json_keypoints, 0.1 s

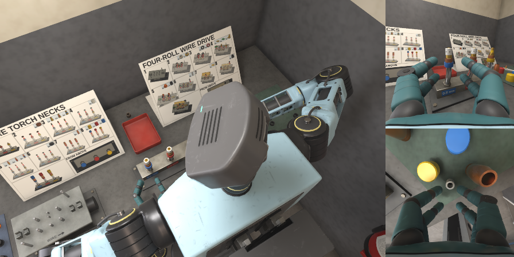R 276 -205 44, 0 0 -100, -57 -82 0, 25, tips 18 -21 131, 19 21 131, -19 20 131, -19 -20 131. L 290 150 120, 90 -38 22, -39 -92 0, 42, tips 19 29 131, 19 -30 132, -19 -29 131, -19 29 131. Base. Camera -88 165 1079, 45 -23 -86, -49 -87 -2
{"right": {"points": [275.8, -204.6, 163.8, 288.9, -186.2, 43.8, 263.1, -222.9, 43.8], "thumb": [18.5, -20.6, 130.8], "index": [18.6, 20.5, 131.0], "middle": [-18.6, 20.4, 131.0], "ring": [-18.6, -20.2, 131.1]}, "left": {"points": [182.2, 196.1, 93.5, 277.9, 121.8, 119.7, 302.1, 179.0, 119.7], "thumb": [18.6, 28.8, 131.1], "index": [18.6, -29.6, 131.5], "middle": [-18.6, -28.6, 131.4], "ring": [-18.6, 28.9, 131.1]}, "base": [0.0, 0.0, 0.000]}

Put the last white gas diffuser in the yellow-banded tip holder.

{"right": {"points": [276.0, -203.9, 156.4, 289.2, -185.5, 36.5, 263.5, -222.1, 36.4], "thumb": [18.5, -21.1, 130.8], "index": [18.6, 20.1, 131.0], "middle": [-18.6, 20.5, 131.0], "ring": [-18.6, -20.5, 131.1]}, "left": {"points": [182.1, 196.0, 93.5, 277.9, 121.9, 119.8, 302.1, 178.9, 119.7], "index": [18.6, -29.2, 131.5], "middle": [-18.6, -28.4, 131.1], "ring": [-18.6, 29.2, 131.1]}, "base": [-0.1, 0.0, 0.000]}
